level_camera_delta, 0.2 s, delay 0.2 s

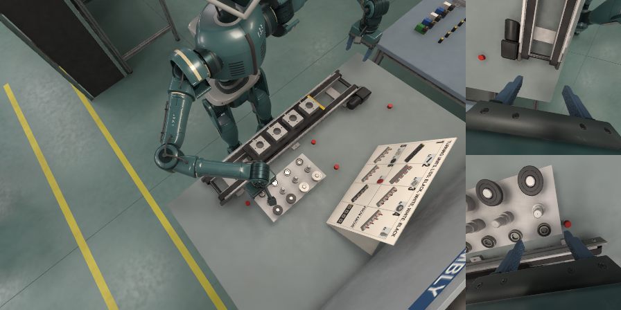R -12 957 245, 0 100 1, -78 0 -63, 80. L 424 872 810, 0 100 0, -63 0 78, 80. Base. Camera 1943, -12 92 38, 99 13 0

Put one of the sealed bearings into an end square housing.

R501512494499500500500 L500500500 B500500500
